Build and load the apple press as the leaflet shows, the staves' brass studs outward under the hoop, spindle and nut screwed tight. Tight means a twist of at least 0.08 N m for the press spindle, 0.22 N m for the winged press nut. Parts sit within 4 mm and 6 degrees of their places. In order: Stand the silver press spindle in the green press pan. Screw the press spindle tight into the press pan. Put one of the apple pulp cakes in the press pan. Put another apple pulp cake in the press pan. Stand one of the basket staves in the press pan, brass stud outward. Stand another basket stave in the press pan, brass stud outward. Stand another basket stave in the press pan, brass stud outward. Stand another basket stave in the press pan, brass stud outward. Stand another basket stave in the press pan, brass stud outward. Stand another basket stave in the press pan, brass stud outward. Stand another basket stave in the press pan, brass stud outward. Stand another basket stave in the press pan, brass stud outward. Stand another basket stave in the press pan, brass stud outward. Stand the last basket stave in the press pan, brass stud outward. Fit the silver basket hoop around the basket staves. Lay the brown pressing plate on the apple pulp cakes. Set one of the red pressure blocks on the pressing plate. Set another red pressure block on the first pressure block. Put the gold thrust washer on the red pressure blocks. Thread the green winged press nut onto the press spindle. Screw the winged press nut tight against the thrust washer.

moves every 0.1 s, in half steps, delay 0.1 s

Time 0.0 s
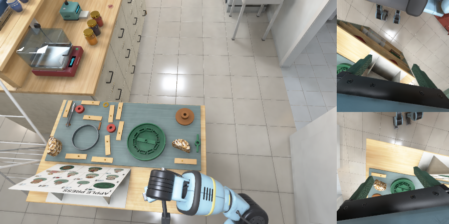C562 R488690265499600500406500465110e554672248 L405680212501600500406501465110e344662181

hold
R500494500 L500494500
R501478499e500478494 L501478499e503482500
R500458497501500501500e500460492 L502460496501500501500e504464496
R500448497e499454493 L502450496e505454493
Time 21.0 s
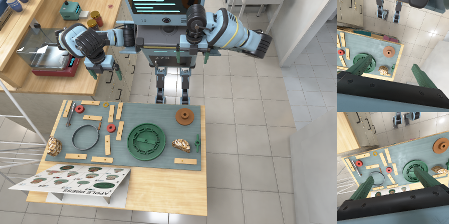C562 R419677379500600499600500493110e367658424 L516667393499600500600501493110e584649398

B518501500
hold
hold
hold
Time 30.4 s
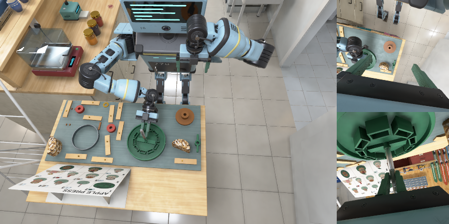C562 R456733335481545413598500479015e397675390 L516667389499600500600501493110e584649393

R500500500
hold
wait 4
R500500500500500500515
R500500500500500500513
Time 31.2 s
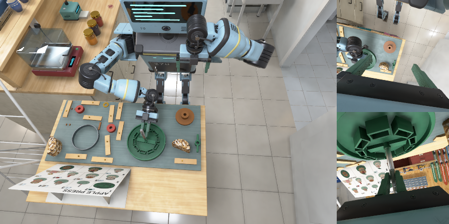C562 R456733335481546413598500479015e397675390 L516667389499600500600501493110e584649393

hold
hold
R500500500503500500500
R499496499514500498500
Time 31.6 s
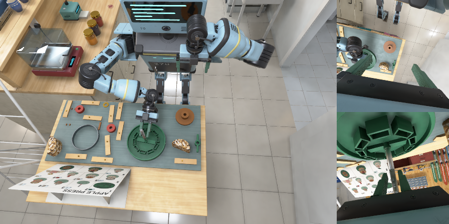C562 R456733335481546413598500479028e397675390 L516667389499600500600501493110e584649393

R499490496529500493500
R500486497542500492500
R499482499550500490500e485474516
R500478500554500489500e491474514
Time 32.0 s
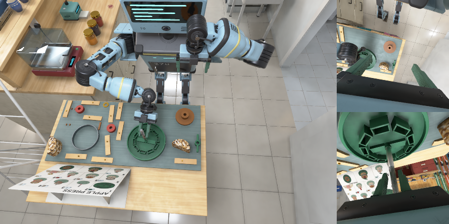C562 R455731334484570430598501479028e393671393 L516667389499600500600501493110e584649393

R500476500556500488500
R501476501559500488500
R501474501560500486500
R503474503559500488500
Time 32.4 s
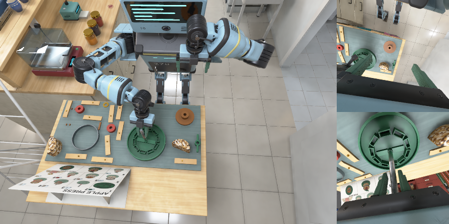C562 R455724334494596472598500479028e394669393 L516667389499600500600501493110e584649393

R501474504553500490500
R503480503540500491500
R501486501529500493500
R499494501516500497500
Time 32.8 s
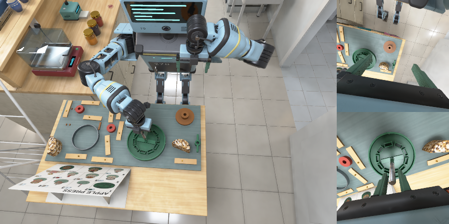C562 R456720335500600498598500479028e400671389 L516667389499600500600501493110e584649393

R500496500
R500498500501500501500
hold
hold
